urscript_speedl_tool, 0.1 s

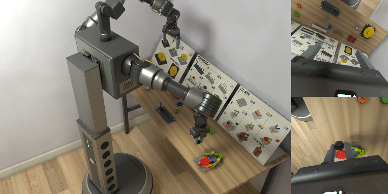R 288 1351 1199, 0 100 0, 89 0 45, 29. L 147 989 1734, 0 100 0, -66 0 75, 110. Base. Camera 1449, -1 64 77, 100 2 0

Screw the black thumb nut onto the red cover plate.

speedl(in_tool([-0.203, -0.099, 0.052, 0.00, 0.00, -0.05]), a=5) # right
rq_move(255) # right
speedl(in_tool([0.000, 0.000, 0.000, 0.00, 0.00, 0.00]), a=5) # left
rq_move(0) # left
set_base([0.000, 0.000, 0.00])
